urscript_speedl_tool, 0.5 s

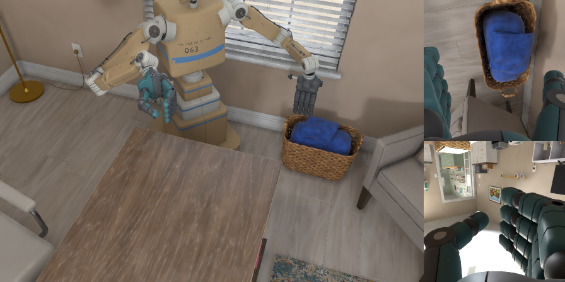R -184 1002 1077, 28 13 -95, 96 0 29, 17, tips 0 -23 180, 43 20 184, 14 20 184, -14 20 184, -43 20 184. L 543 1511 1726, 14 99 10, 41 -15 90, 156, tips 0 96 180, 43 -94 184, 14 -94 184, -14 -94 184, -43 -94 184. Camera 2145, 0 73 68, 100 0 0

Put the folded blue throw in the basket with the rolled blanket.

halt
